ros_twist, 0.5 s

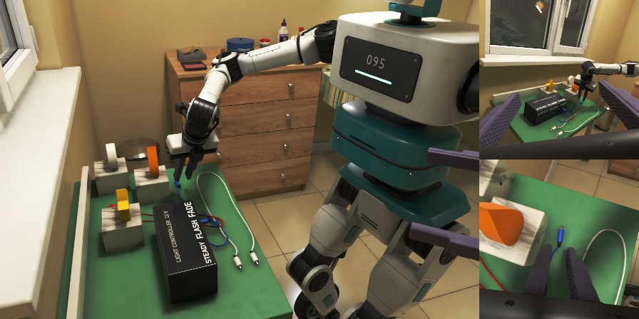R 474 -325 801, 8 -43 -90, -100 0 -8, 24. L 335 292 1081, 53 -85 -7, -79 -52 34, 128. Base. Camera 769 523 1366, -43 -75 -50, -87 49 2

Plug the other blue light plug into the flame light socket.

right_twist: {linear: {x: 0.002, y: -0.017, z: -0.017}, angular: {x: 0.00, y: 0.00, z: -0.04}}
right_gripper: {position: 0.019}
left_twist: {linear: {x: 0.000, y: 0.000, z: 0.000}, angular: {x: 0.00, y: 0.00, z: 0.00}}
left_gripper: {position: 0.128}
cmd_vel: {linear: {x: 0.000, y: 0.000}, angular: {z: 0.000}}
